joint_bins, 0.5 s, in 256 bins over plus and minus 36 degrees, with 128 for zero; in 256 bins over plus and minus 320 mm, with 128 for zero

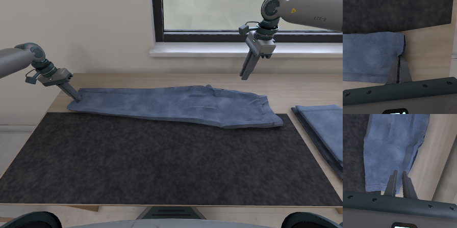R joints 108 45 -108 88 -77 85 -49, 662 -325 164, 0 0 -100, 100 0 0, 16. L joints 85 58 -96 69 104 -77 8, 661 496 16, 0 -22 -97, 0 97 -22, 5. Torso joints 640. Base. Head 0 52. Camera 131 1 558, 62 0 -79, 0 -100 0

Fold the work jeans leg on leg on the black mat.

129 128 128 128 129 129 128 32 148 130 119 143 123 118 144 0 126 128 128 128 128 128
